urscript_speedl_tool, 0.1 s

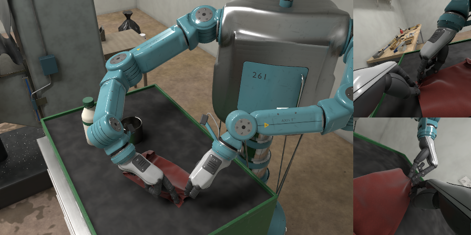R -59 684 551, 10 99 -6, 85 -11 -52, 0, tips 33 78 94, 28 110 121, 6 40 64. L 36 656 544, -31 94 15, 46 1 89, 0, tips 17 -39 126, 19 -52 126, 7 -45 63. Camera 687, 0 61 80, 100 0 0

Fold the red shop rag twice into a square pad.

speedl(in_tool([0.000, 0.000, 0.000, 0.00, 0.00, 0.00]), a=5) # right
rq_move(255) # right
set_thumb([0.000, 0.000, 0.000]) # right
set_index([0.000, 0.000, 0.000]) # right
set_middle([0.000, 0.000, 0.000]) # right
speedl(in_tool([0.000, 0.000, 0.000, 0.00, 0.00, 0.00]), a=5) # left
rq_move(255) # left
set_thumb([0.000, 0.000, 0.000]) # left
set_index([0.000, 0.000, 0.000]) # left
set_middle([0.000, 0.000, 0.000]) # left
